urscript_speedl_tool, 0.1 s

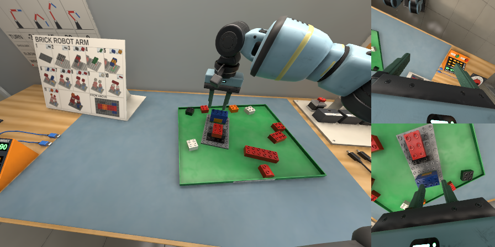R 118 281 376, -1 100 1, -96 -1 28, 41. L -364 48 59, 0 100 0, -100 0 -9, 110. Base. Head -5 45. Camera 368, 0 71 70, 100 0 0

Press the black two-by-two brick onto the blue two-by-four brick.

speedl(in_tool([-0.025, 0.171, 0.003, 0.00, 0.01, 0.20]), a=5) # right
rq_move(159) # right
speedl(in_tool([0.000, 0.000, 0.000, 0.00, 0.00, 0.00]), a=5) # left
rq_move(0) # left
set_base([0.000, 0.000, 0.00])
set_head([0.00, 0.00])
